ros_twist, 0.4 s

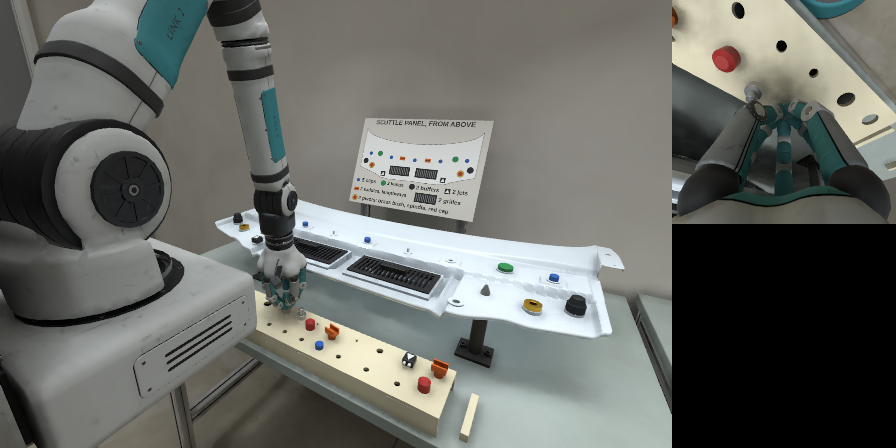R 422 81 70, 8 2 -100, 31 95 4, 4, tips 0 -8 146, 9 -3 146, 7 9 146, -6 9 147, -9 -2 147. Base. Camera -66 -357 485, 80 50 -33, 53 -85 1

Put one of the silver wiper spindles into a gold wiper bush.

twist: {linear: {x: -0.001, y: -0.002, z: 0.023}, angular: {x: 0.00, y: 0.00, z: 0.00}}
gripper: {position: 0.011}
thumb: {thumb_x: 0.000, thumb_y: 0.000, thumb_z: 0.000}
index: {index_x: 0.000, index_y: 0.000, index_z: 0.000}
middle: {middle_x: 0.000, middle_y: 0.000, middle_z: 0.000}
ring: {ring_x: 0.000, ring_y: 0.000, ring_z: 0.000}
little: {little_x: 0.000, little_y: 0.000, little_z: 0.000}
cmd_vel: {linear: {x: 0.000, y: 0.000}, angular: {z: 0.000}}
